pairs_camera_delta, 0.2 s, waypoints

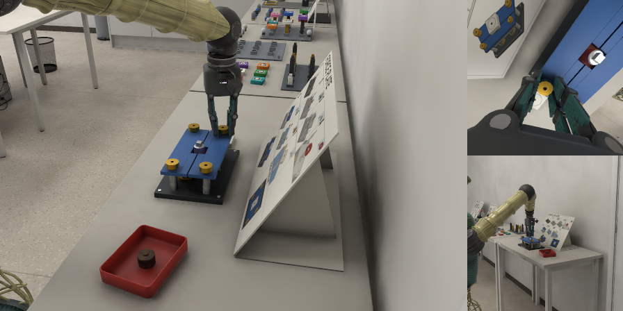R -26 -74 1026, 0 86 51, -99 7 -12, 25. Base. Camera 1358, 1 -87 -50

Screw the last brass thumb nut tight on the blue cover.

rotation rx=-0.1 ry=+1.7 rz=+0.9 grip=+7 | base forward=+0 left=+0 turn_left=+0.1
